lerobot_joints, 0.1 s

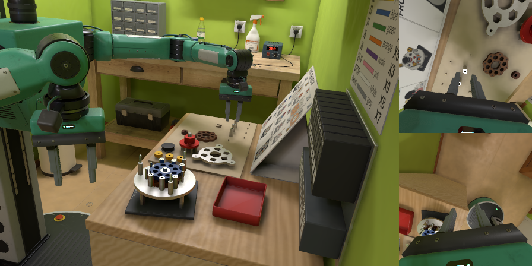R joints 90 79 -72 116 -82 106 -80, 460 -431 183, 0 0 -100, -88 -48 0, 46. L joints 87 38 -83 84 87 -94 -34, 673 229 81, 0 0 -100, -98 -18 0, 26. Torso joints 521. Camera 766 -878 503, -17 90 -41, 98 21 6
{"right_j1.pos": 89.8, "right_j2.pos": 78.5, "right_j3.pos": -71.7, "right_j4.pos": 116.4, "right_j5.pos": -81.9, "right_j6.pos": 106.0, "right_j7.pos": -79.7, "right_grip.pos": 42, "left_j1.pos": 86.7, "left_j2.pos": 37.9, "left_j3.pos": -83.2, "left_j4.pos": 83.9, "left_j5.pos": 87.0, "left_j6.pos": -94.1, "left_j7.pos": -34.2, "left_grip.pos": 24, "t1.pos": 520.8}

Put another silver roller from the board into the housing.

{"right_j1.pos": 89.5, "right_j2.pos": 78.8, "right_j3.pos": -72.4, "right_j4.pos": 116.8, "right_j5.pos": -82.4, "right_j6.pos": 105.1, "right_j7.pos": -79.7, "right_grip.pos": 42, "left_j1.pos": 85.1, "left_j2.pos": 38.1, "left_j3.pos": -84.0, "left_j4.pos": 84.0, "left_j5.pos": 85.8, "left_j6.pos": -92.2, "left_j7.pos": -34.2, "left_grip.pos": 24, "t1.pos": 527.7}
